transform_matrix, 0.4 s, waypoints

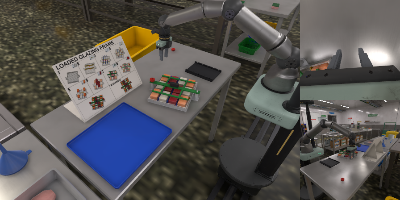R 681 173 89, 0 0 -100, 3 -100 0, 43. Base. Camera -4 1151 749, 48 -59 -65, -78 -63 -1
matrix: 0.999 0.033 -0.001 0.681 0.033 -0.999 0.000 0.173 -0.001 0.000 -1.000 0.089; gripper: 0.043
base: 0.000 0.000 0.000

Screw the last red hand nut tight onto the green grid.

matrix: 0.864 0.503 -0.001 0.707 0.503 -0.864 0.001 0.101 -0.001 -0.001 -1.000 0.085
